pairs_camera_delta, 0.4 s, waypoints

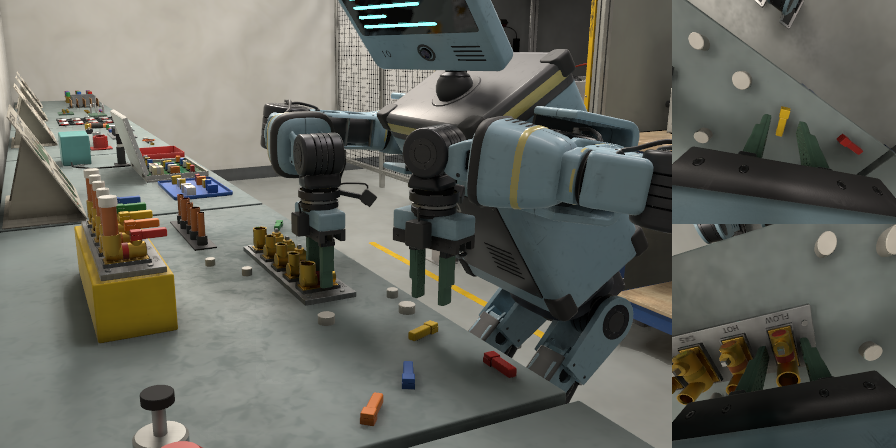R -27 88 1166, 0 97 25, 41 22 -89, 44. L 139 100 996, 1 97 25, 71 17 -68, 37. Base. Camera 408, -1 -97 -25

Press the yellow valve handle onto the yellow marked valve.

R: position x=-1 y=-42 z=-5 rotation rx=+0.1 ry=+0.0 rz=-0.1 | L: position x=+0 y=+0 z=+0 | base forward=+0 left=+0 turn_left=+0.0
